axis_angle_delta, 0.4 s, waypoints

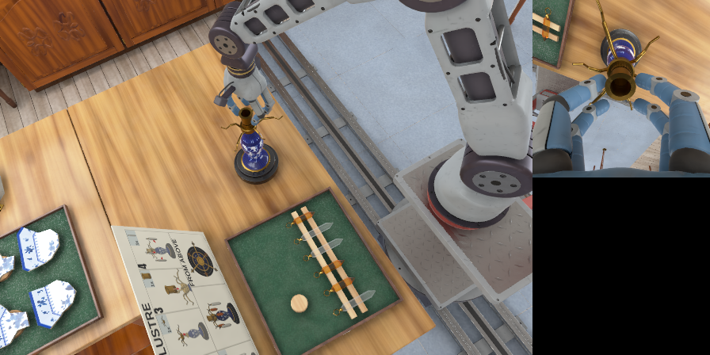R 568 -417 252, 0 0 -100, 43 -90 0, 34, tips 18 -25 147, 18 25 147, -18 24 147, -18 -24 147. Base. Camera 755 135 1037, -15 -42 -89, -87 48 -8

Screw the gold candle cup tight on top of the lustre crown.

position: 1.3 -0.9 0.0; rotation: 0.00 0.00 1.00 52.9; gripper: 3.5; thumb: 0.0 -0.1 0.0; index: 0.0 0.0 0.0; middle: 0.0 0.0 0.0; ring: 0.0 0.1 0.0
base: 0.0 0.0 0.0
